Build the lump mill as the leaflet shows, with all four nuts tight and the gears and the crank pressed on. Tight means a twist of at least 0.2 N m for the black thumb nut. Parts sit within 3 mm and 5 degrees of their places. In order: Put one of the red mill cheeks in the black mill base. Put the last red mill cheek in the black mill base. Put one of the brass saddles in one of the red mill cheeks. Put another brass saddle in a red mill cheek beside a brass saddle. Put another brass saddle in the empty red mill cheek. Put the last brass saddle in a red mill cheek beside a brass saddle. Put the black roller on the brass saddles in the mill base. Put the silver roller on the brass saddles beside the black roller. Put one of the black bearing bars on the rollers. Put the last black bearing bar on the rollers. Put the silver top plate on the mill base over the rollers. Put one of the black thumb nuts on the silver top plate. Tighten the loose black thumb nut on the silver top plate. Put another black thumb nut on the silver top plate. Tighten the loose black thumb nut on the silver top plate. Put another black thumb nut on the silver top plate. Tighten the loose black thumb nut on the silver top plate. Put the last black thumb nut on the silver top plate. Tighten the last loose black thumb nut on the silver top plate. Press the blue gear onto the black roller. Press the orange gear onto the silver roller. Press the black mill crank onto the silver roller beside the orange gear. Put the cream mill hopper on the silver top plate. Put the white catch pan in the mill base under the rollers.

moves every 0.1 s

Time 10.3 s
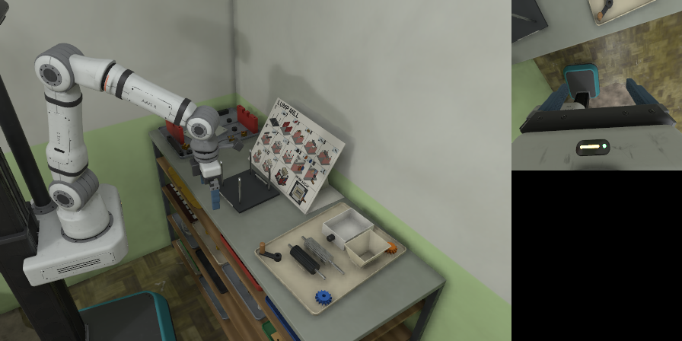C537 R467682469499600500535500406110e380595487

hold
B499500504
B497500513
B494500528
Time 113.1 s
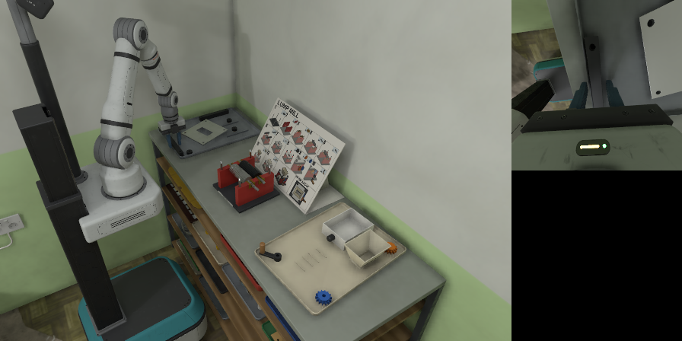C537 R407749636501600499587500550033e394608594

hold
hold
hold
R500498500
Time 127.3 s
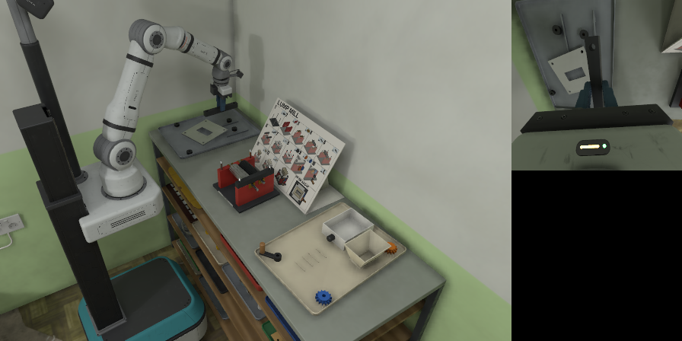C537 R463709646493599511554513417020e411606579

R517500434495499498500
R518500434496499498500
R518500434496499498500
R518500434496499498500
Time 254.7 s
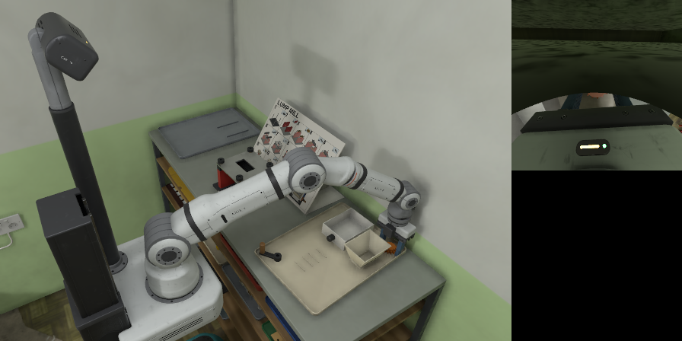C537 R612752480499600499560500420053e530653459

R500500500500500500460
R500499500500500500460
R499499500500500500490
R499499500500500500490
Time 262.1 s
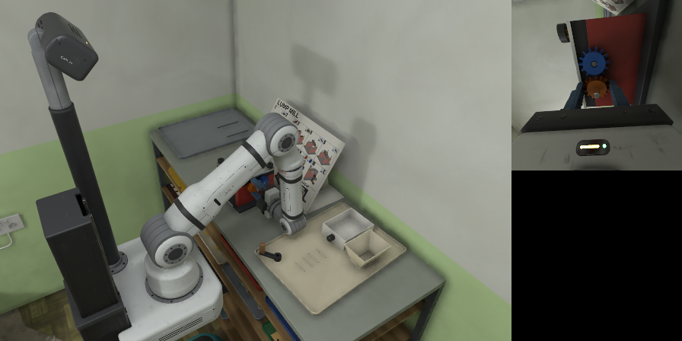C537 R498730539443500582500600500047e513639480

hold
hold
hold
hold
R501500498
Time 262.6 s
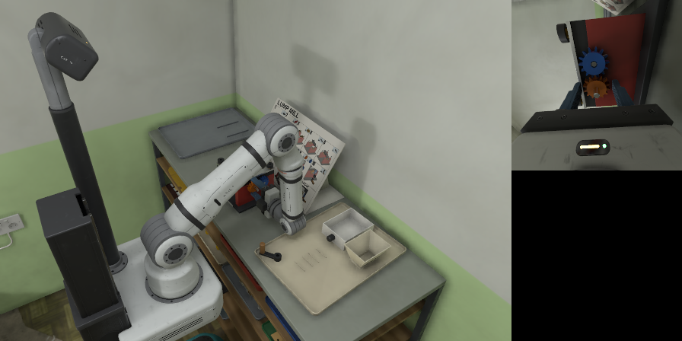C537 R498730539443500582500600500057e513639480

R506499491
R510499482500499499500
R507499474499496494500
R501499470498492487500
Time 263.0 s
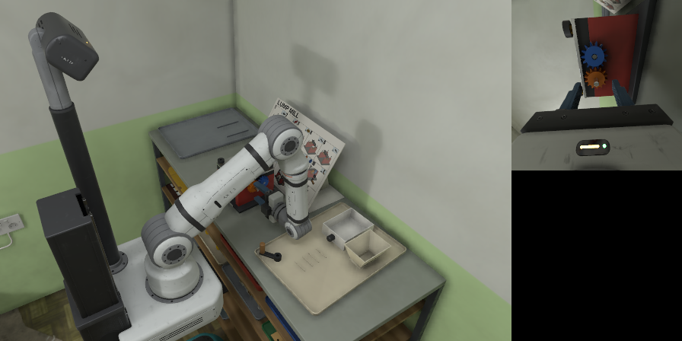C537 R500730530440504580506600499057e515638475

R496500469496485478500
R494502468495479472500
R494504464496476468500
R495504460498475468500
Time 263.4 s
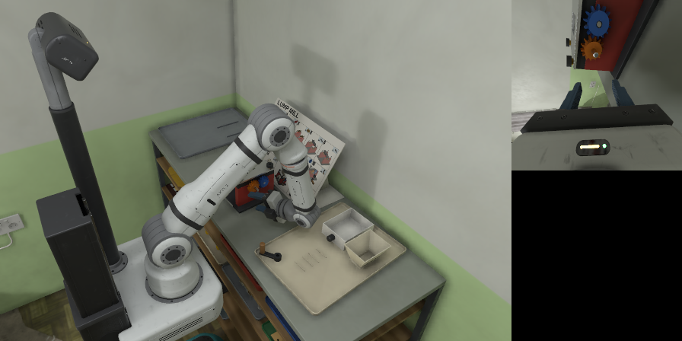C537 R498731516428536559545589501057e509626467

R499505460499475468500
R503505462499474469500
R507505461500473469500
R510505459500472470500
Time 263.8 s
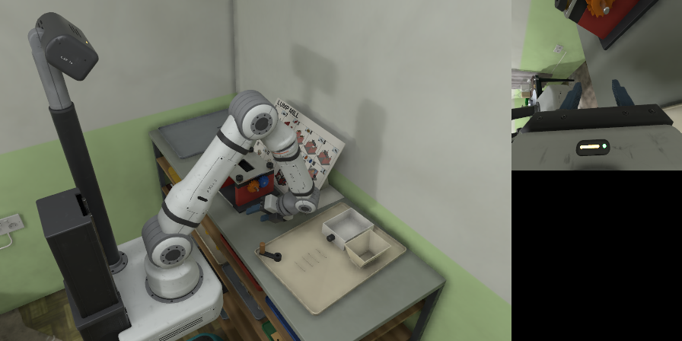C537 R499733500434567533575562524057e498614461

R513504461501472471500
R515504466501471471500
R517504467501471471500
R519503467501470472500
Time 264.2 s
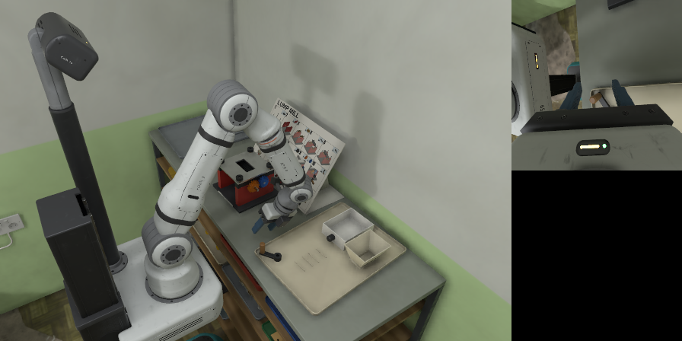C537 R505735485458590512577529556057e486605457

R520502470501469473500
R520502476502469474500
R519502480501470475500
R518503481499473477500
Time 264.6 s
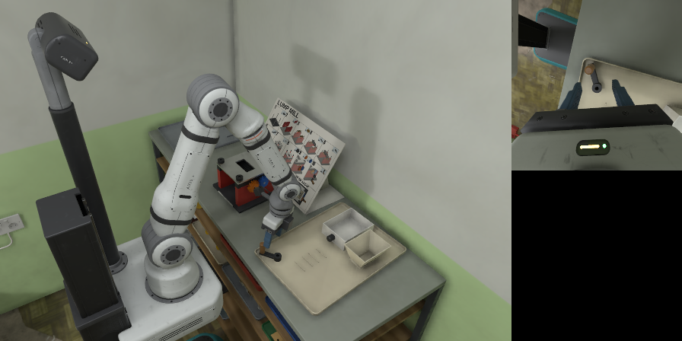C537 R513736474490599502552504585057e476600452

R515508485499481484500
R511512489499490492500
R506509493499496497500
hold
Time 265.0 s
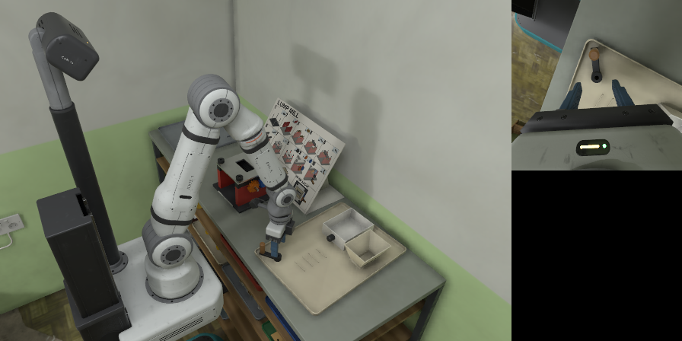C537 R516740470501600500540500592057e476600451

hold
hold
R500505501500500500478
R499510501
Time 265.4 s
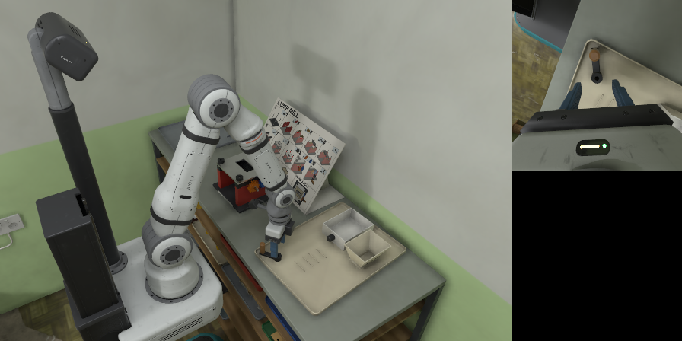C537 R516741470501600500540500592056e476600452

R500513500
R501512500
R500514500
R499516500
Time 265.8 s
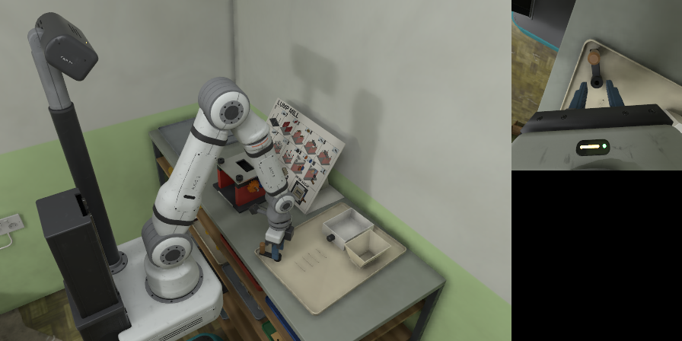C537 R516747470501600500540500592035e481603454

R499517500
R500514500
R500508500
hold
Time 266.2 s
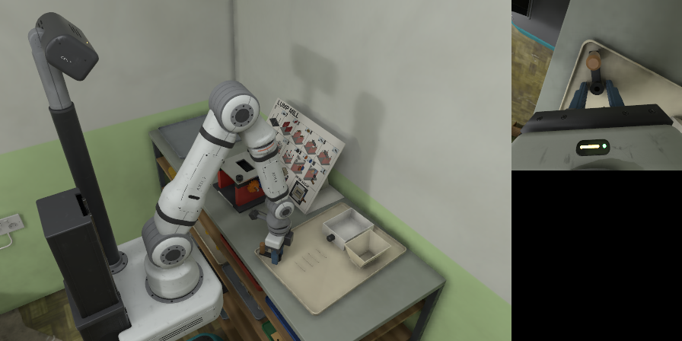C537 R516752470501600500540500592035e487606457

hold
R500500500
R500500500500500500465
hold
hold
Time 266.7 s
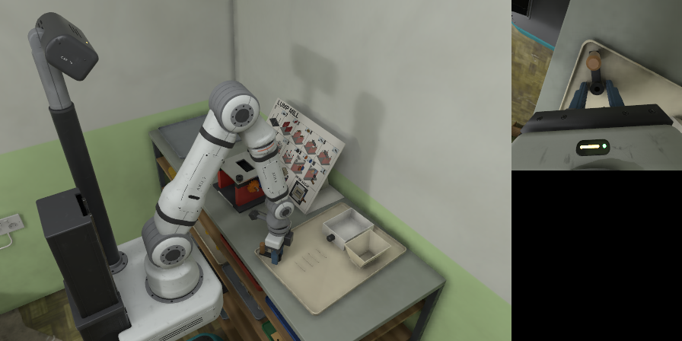C537 R516752470501600500540500592031e487606457

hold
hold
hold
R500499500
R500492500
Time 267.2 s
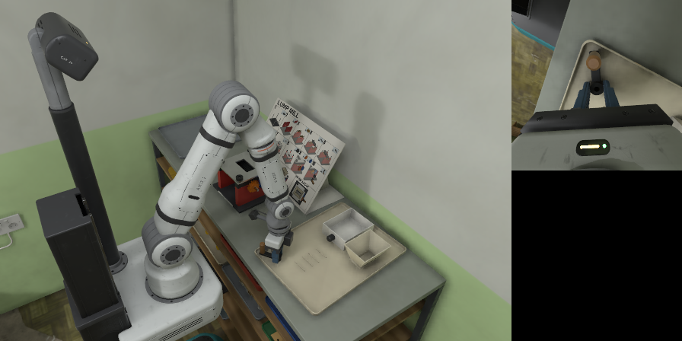C537 R516751470501600500540500592024e487606456

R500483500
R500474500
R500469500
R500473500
